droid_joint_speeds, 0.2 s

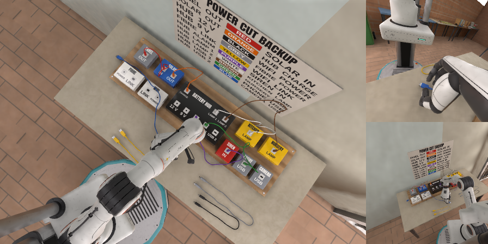R joints -13 43 94 -137 -102 73, 451 99 21, -18 -29 -94, -89 46 2, 11, tips 25 44 155, 25 90 156, 9 62 106, -14 57 94, -30 56 85. Torso joints 487. Base. Camera 529 49 1277, 7 13 -99, 86 -51 0

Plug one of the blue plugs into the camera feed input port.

[-0.01, 0.05, 0.06, -0.04, 0.14, -0.06, 0.92, 0.000, 0.000, 0.000, 0.000, 0.000, 0.000, 0.000, 0.000, 0.000, 0.000, 0.000, 0.000, 0.000, 0.000, 0.000, 0.000, 0.000, 0.000, 0.00]
